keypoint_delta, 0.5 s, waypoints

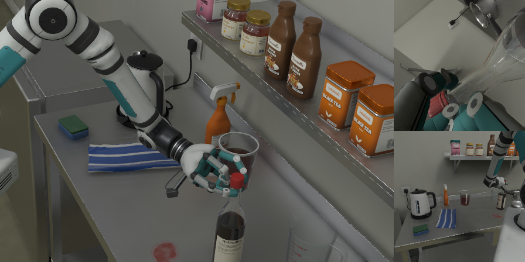R 169 933 1209, 79 17 -59, 60 0 80, 26, tips 0 -16 148, -21 8 87, 12 19 143, -13 21 144, 14 6 111. Camera 2060, 5 54 84, 100 -8 0

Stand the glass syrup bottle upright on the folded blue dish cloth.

R485467521513501517493501494t500524485i501499507m494486492r505486493l506501486
